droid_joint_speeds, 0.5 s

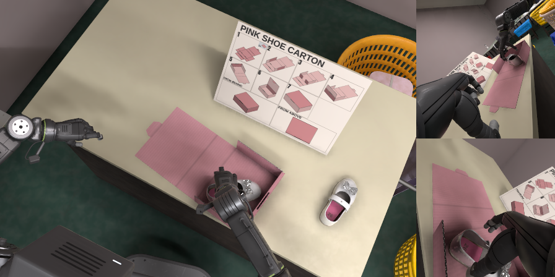R joints 6 37 -36 118 17 -67 29, 422 -149 74, -4 -2 -100, 95 30 -5, 74, tips 12 -4 104, 20 82 105, 6 82 106, -8 34 55, -18 34 49. L joints 13 60 -28 97 116 -51 -74, 455 246 152, 14 -35 -93, -34 86 -37, 36, tips 13 -6 94, 13 -72 95, 5 -37 62, -8 -34 56, -18 -33 50. Torso joints 762. Base. Camera 120 -180 1281, 35 8 -93, 22 -97 0

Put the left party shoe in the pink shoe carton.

[-0.04, -0.05, -0.04, -0.18, -0.06, 0.17, -0.02, 0.08, 0.000, 0.000, 0.000, 0.000, 0.000, 0.000, 0.000, 0.000, 0.000, 0.000, 0.000, 0.000, 0.000, 0.000, 0.000, 0.00, 0.00, 0.00, 0.00, 0.00, 0.00, 0.00, 0.55, 0.000, 0.000, 0.000, 0.000, 0.000, 0.000, 0.000, 0.000, 0.000, 0.000, 0.000, 0.000, 0.000, 0.000, 0.000, 0.000, 0.000, 0.000, 0.000]
